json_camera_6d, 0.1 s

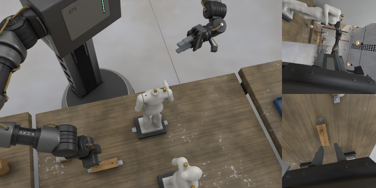R -181 256 1006, 19 37 91, -30 -86 41, 34. L 167 -200 1044, -83 49 -29, 0 -50 -86, 30. Base. Camera 1149, 2 -46 -89
{"right": {"position": [-0.181, 0.256, 1.006], "rotation": [-0.935, 0.352, 0.049, -0.303, -0.861, 0.409], "gripper": 0.034}, "left": {"position": [0.167, -0.200, 1.044], "rotation": [0.565, 0.714, -0.415, 0.003, -0.504, -0.864], "gripper": 0.030}, "base": [0.000, 0.000, 0.000]}

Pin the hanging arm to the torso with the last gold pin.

{"right": {"position": [-0.197, 0.294, 1.027], "rotation": [-0.969, 0.234, -0.082, -0.247, -0.871, 0.425], "gripper": 0.034}, "left": {"position": [0.167, -0.200, 1.044], "rotation": [0.565, 0.714, -0.415, 0.003, -0.504, -0.864], "gripper": 0.030}, "base": [0.000, 0.000, 0.000]}
